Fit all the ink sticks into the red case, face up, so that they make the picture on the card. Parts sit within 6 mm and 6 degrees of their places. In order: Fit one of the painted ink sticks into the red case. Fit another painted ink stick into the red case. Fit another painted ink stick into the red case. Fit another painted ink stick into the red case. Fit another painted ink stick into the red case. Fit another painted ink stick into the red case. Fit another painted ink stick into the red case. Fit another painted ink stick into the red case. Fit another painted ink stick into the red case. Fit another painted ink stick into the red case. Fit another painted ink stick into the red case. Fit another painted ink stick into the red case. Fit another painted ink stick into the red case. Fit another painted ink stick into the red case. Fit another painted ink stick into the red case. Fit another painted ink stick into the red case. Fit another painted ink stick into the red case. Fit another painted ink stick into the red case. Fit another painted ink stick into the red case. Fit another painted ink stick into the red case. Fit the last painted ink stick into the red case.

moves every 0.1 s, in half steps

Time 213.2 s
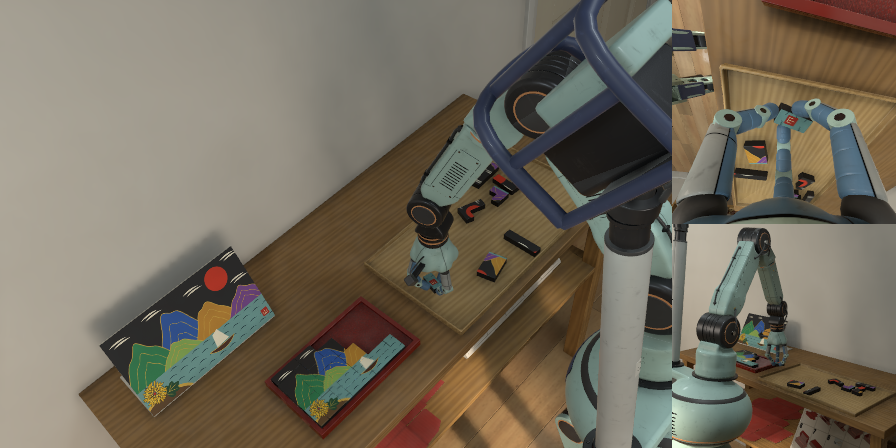C546 R511790467501600500456500590021t500484646i517509646m483509646e555654445

R403502434498468501500
R414504440498474501500
R426508449500482503500i495499498
R443514460
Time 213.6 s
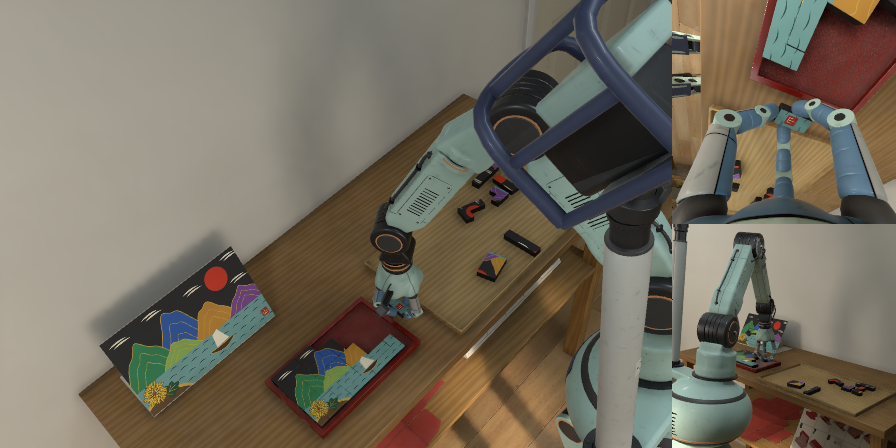C546 R494791454500600501441500581021t500484646i517509646m483509646e545658439

R458518471498496501500
R473518482498498501500
R486516490
R494510495m505498498
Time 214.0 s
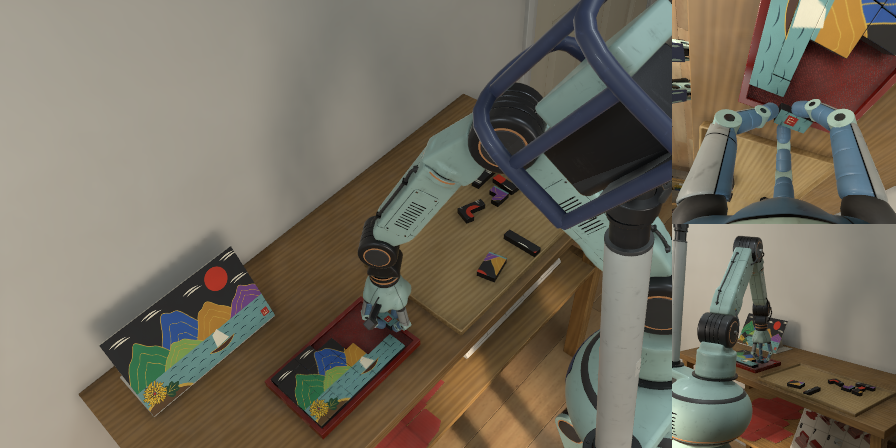C546 R489794451500600500440500580021t500484646i517509646m483509647e540662438

hold
R500500500
hold
Rm505499498
R495500503498496501500
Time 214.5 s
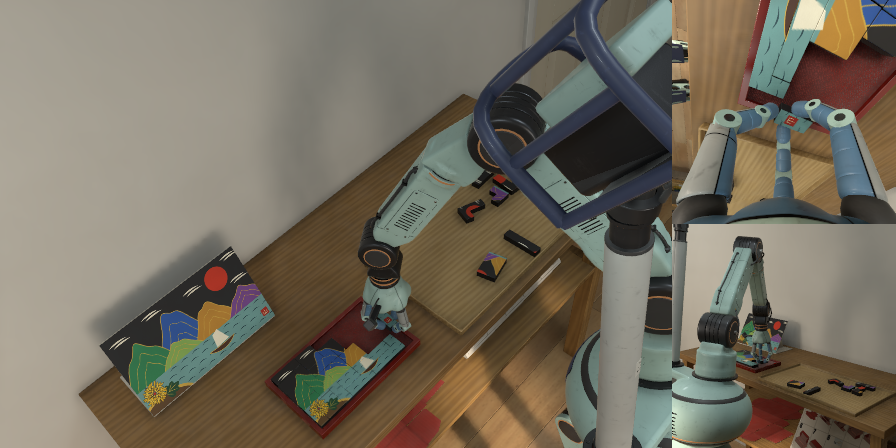C546 R489795450500600500440500580020t500484646i517509646m483509646e540662438

R491504504498494501500
R493510505497496500500
R497512502
R500514500
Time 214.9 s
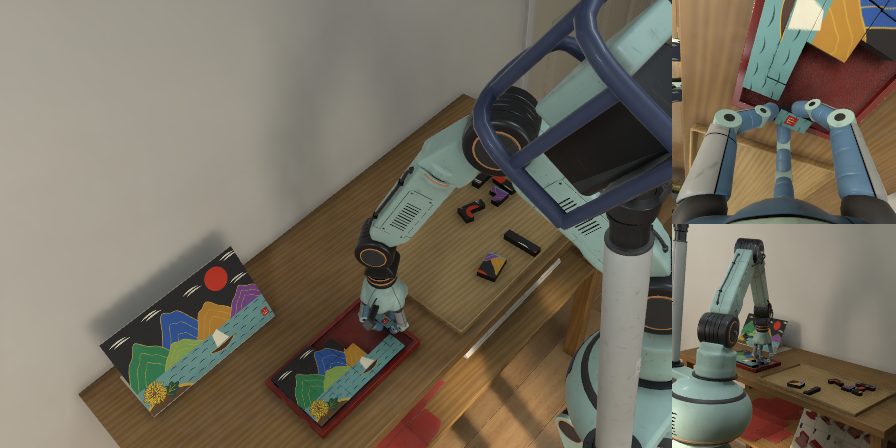C546 R487796451500600498438501579020t500484646i517509646m483509646e538664439

R502514499
R503508498
R505502497
R505500494
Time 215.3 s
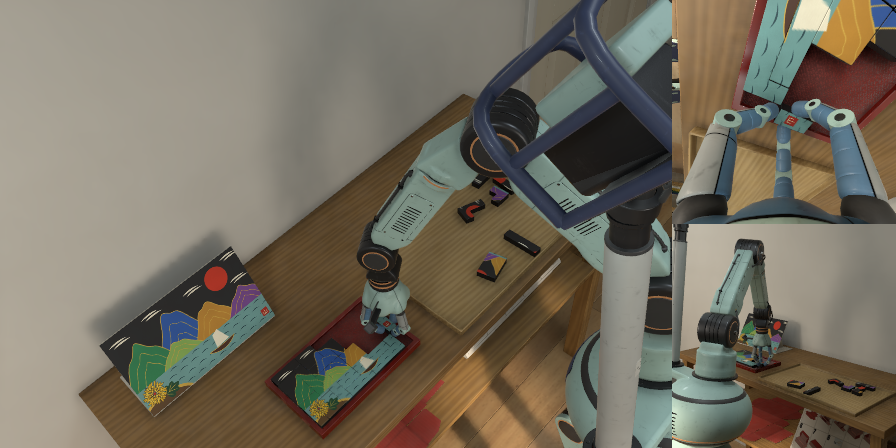C546 R488798450500600498438501579020t500484646i517509646m483509646e537665439

R505500494
hold
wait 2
R499500498
hold
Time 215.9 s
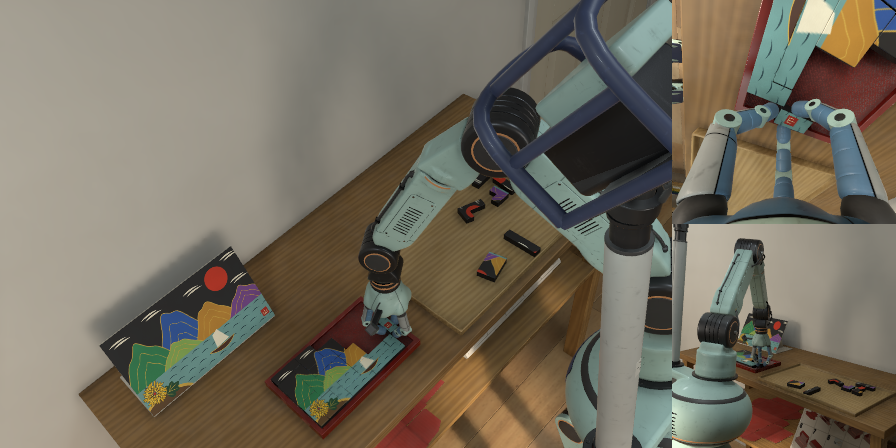C546 R489798450500600498438501579020t500484646i517509646m483509646e537665439

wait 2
Rt500501500i498500499m502499499
Rt500499500i499500500m501500500
Rt500498500i502501500m498501500
Rt500495500i504502500m496502500
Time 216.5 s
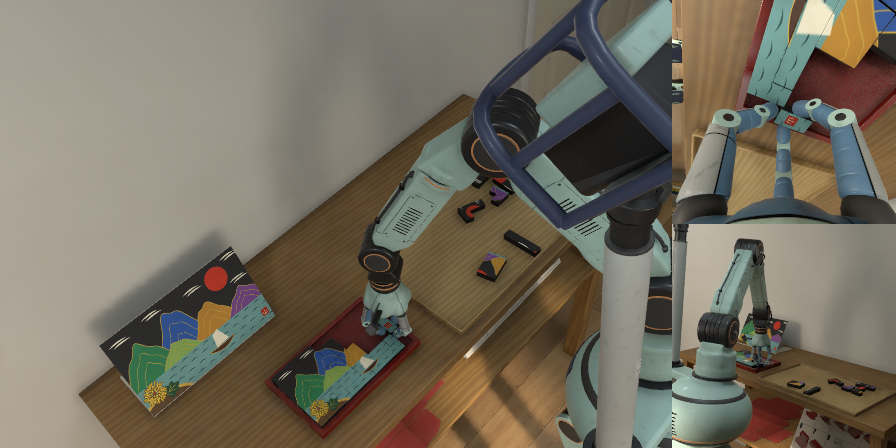C546 R488798450500600498438501579023t500483646i518510646m482510647e537665439

Rt500493500i505503500m495503500
Rt500493500
Ri501501500m499501500
hold
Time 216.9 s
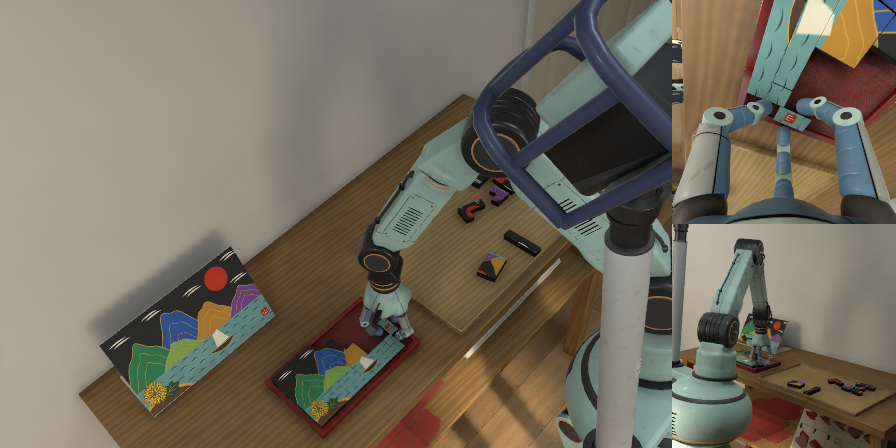C546 R488798450500600498438501579034t500476646i522512646m478512647e537665439

R500498500500500497500
R500492500503500490500
R497490500502500486500
R494490499502500486500
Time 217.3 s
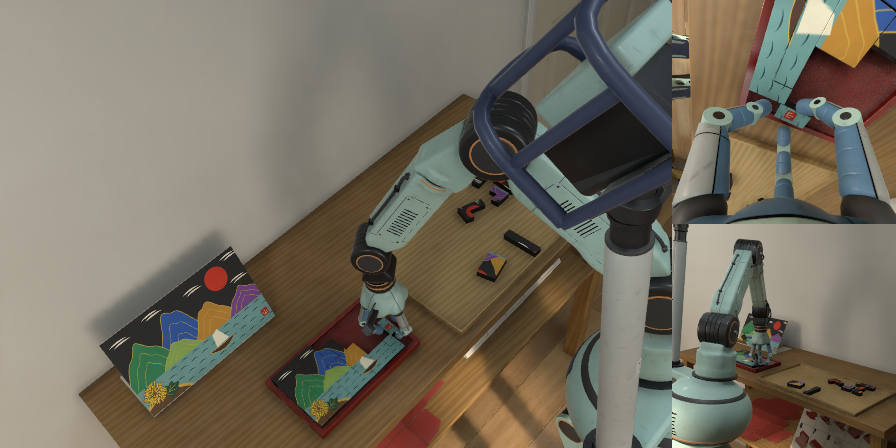C546 R488797450507600500438505579034t500475646i521512646m478512647e536665438

R497490500504500485500
R498490501502498486500
R497494507502500489500
R497498510503500493500
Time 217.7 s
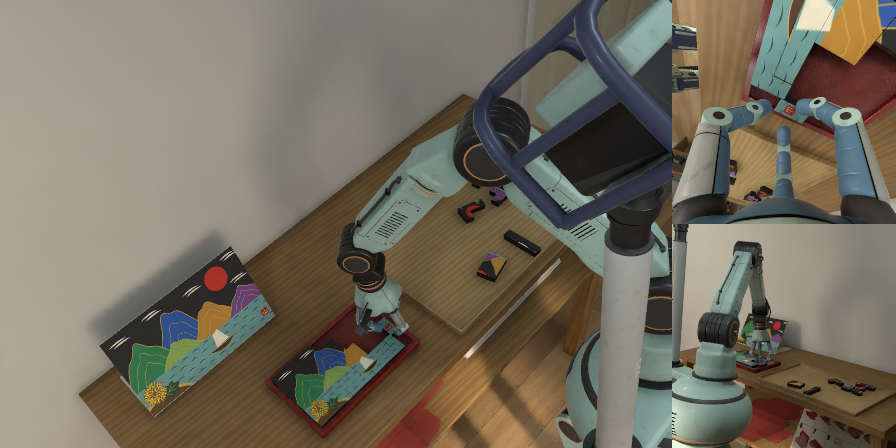C546 R488795450515599502439508579034t500475646i521512646m478512647e534667437

R498500511501500494500
R496498512499500496500
R496498512501500494500
R495500511
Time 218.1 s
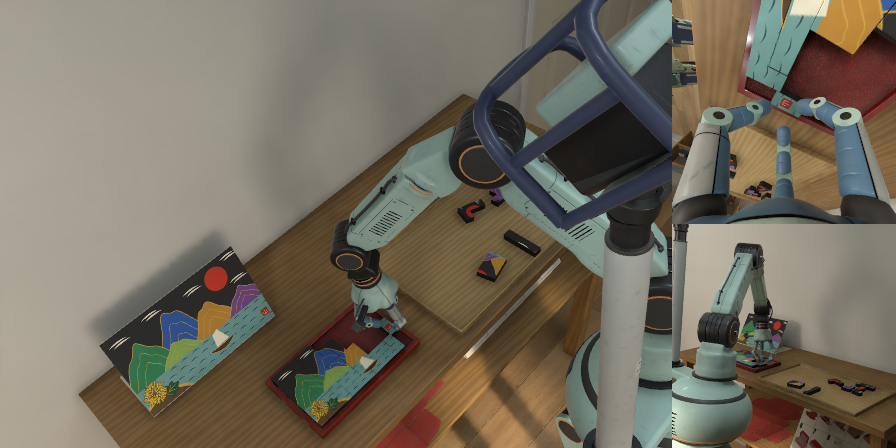C546 R487795453520598502439510579034t500475646i521512646m478512647e533669438

R497500510502500496500
R498498511501500494500
R498498511501500494500
R496500512501500494500
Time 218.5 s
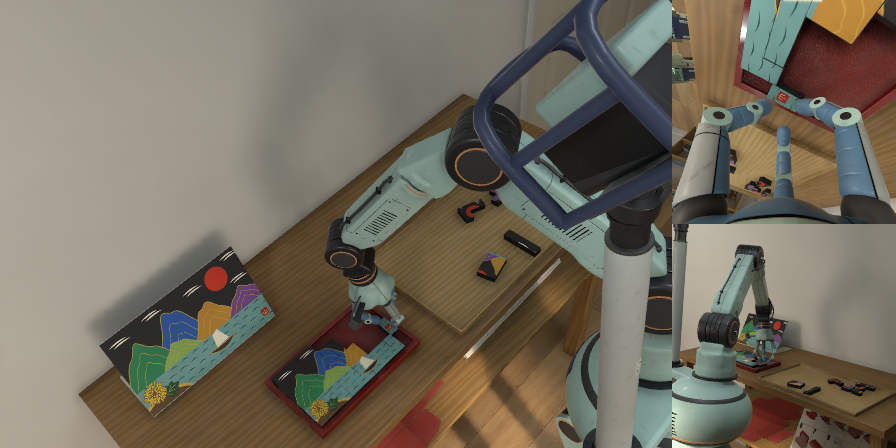C546 R487794455523597503439512579034t500475646i521512646m478512647e531671439

R496500512501500494500
R498500511501500494500
R498498511501500494500
R497500510501500494500
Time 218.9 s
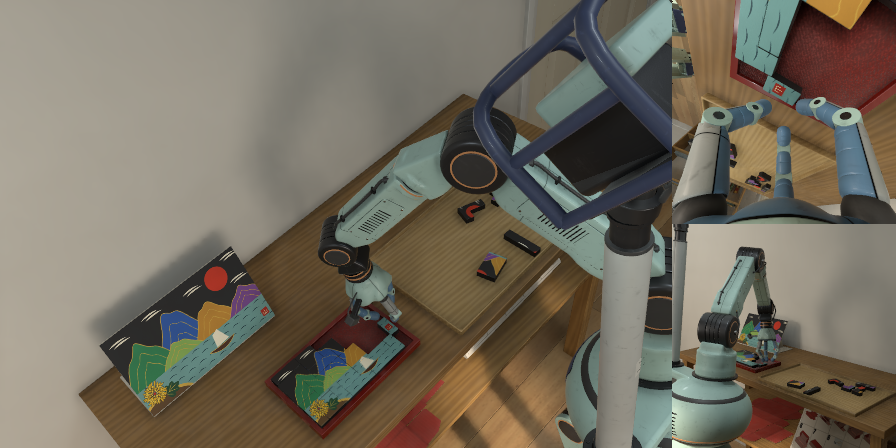C546 R487794458527596504440514579034t500475646i521512646m478512647e530673440

R497500510
R497504507
R498510501
R499512498
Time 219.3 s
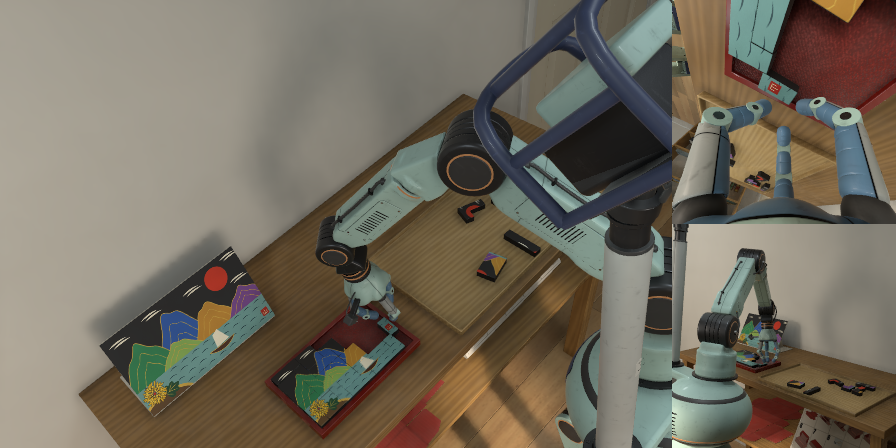C546 R486795459528596504440514579034t500475646i521512646m478512647e529675441

R500512497
R502508496
R505504494
R509500491
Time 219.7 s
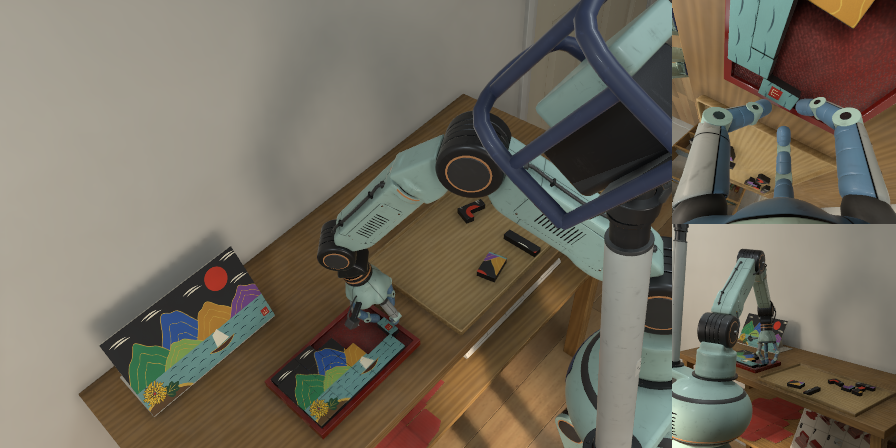C546 R487797458528596504440514579034t500475646i521512646m478512647e528675441

R509500491
R507500493
R507500493
R509500491
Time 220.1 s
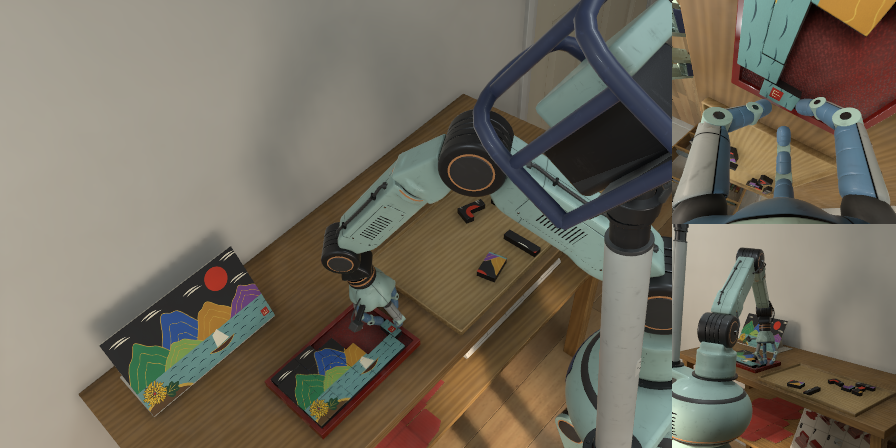C546 R489797456528596504440514579034t500475646i521512646m478512647e529674440

R508500490
R506500491
R507500493
R509500491
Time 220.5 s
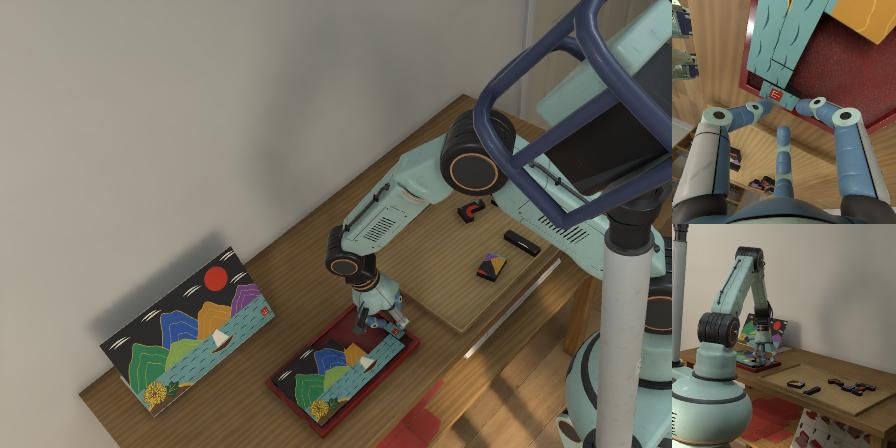C546 R490797454528596504440514579034t500475646i521512646m478512647e530673439

R509500491
R509500491
R509500491
R507500493
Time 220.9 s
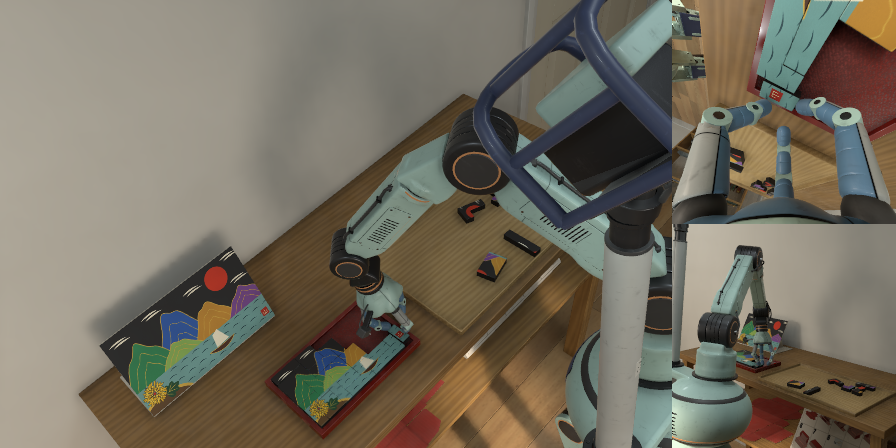C546 R492797452528596504440514579034t500475646i521512646m478512647e530671438

R506500491
R506500491
R505500494
R504498495
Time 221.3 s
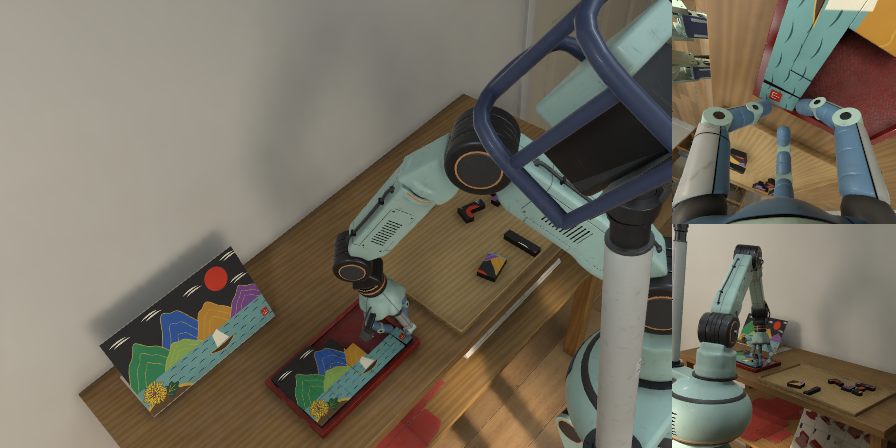C546 R493797451528596504440514579034t500475646i521512646m478512647e531671437

R500496500
R498494501
R497490502
R497488502
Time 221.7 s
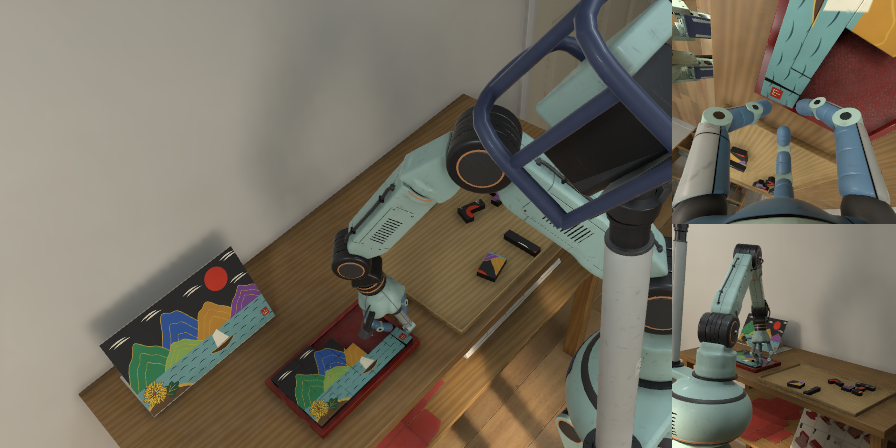C546 R493795451528596504440514579034t500475646i521512646m478512647e531670437

R500492503
hold
hold
hold
R502488503t500496500i503502500m497502500
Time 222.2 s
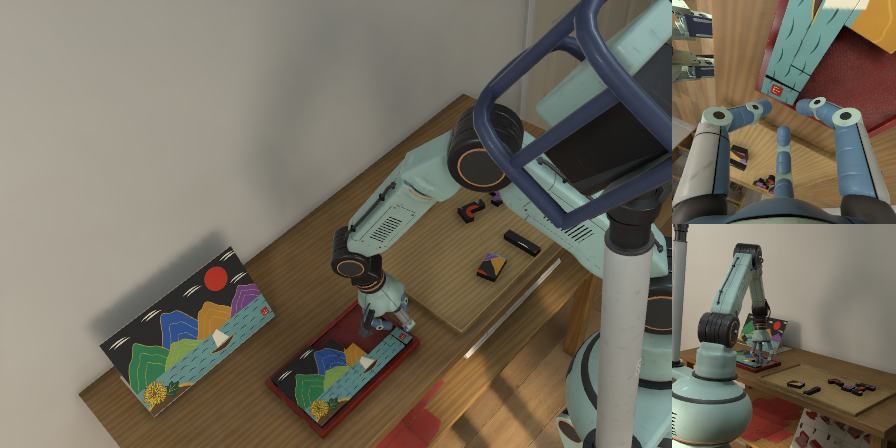C546 R493794451528596504440514579034t500475646i521512646m478512647e532669437

R506478513
R524478537
R542484563497498502500
R558492586490496507500
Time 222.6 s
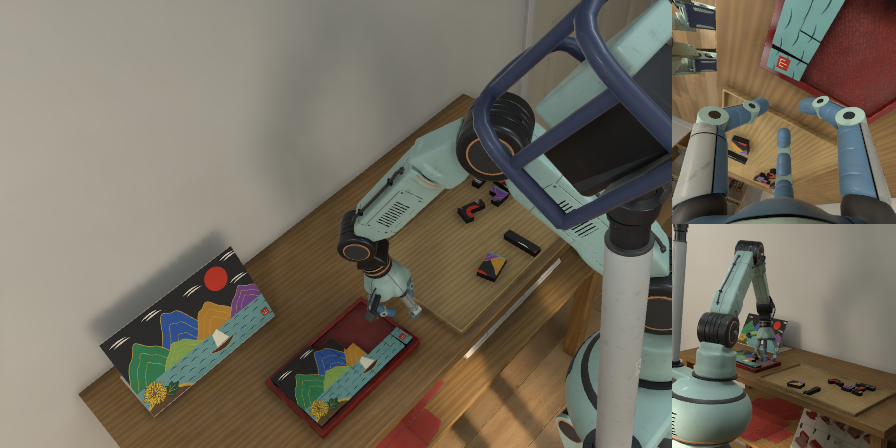C546 R498790459527596503440514578041t500472646i524514646m476514647e537666441

R568500601487494509500
R573502608485494513500
R573502608485492513500
R573500608485492513500
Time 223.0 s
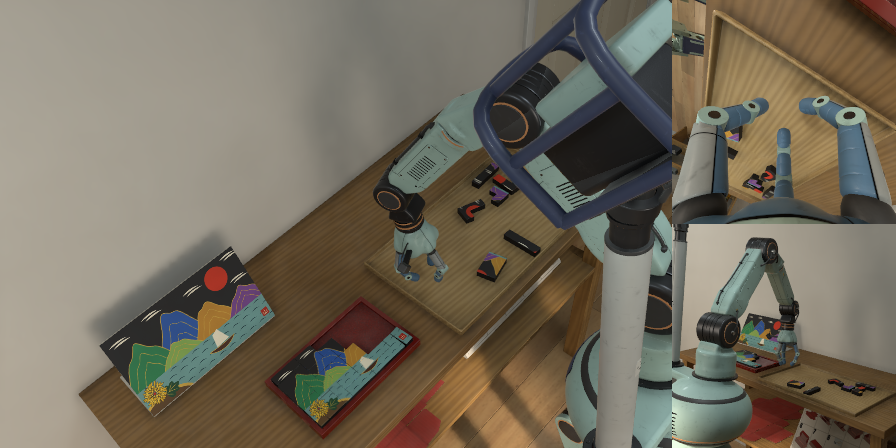C546 R513790482518598493434518573041t500471646i524514646m475514647e548663454

R572502606485492513500
R570502607486494515500
R570500607486494515500
R573502608486492515500
